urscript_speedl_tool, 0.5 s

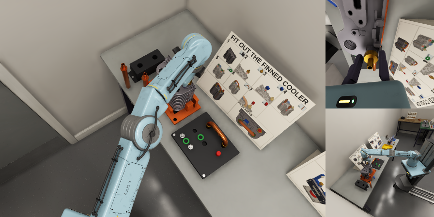R 114 873 534, 2 100 4, 60 -4 80, 40. Base. Camera 1081, 0 91 42, 100 0 0

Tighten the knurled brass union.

speedl(in_tool([0.032, -0.017, 0.001, 0.06, 0.03, -1.96]), a=5)
rq_move(115)
set_base([0.000, 0.000, 0.000])
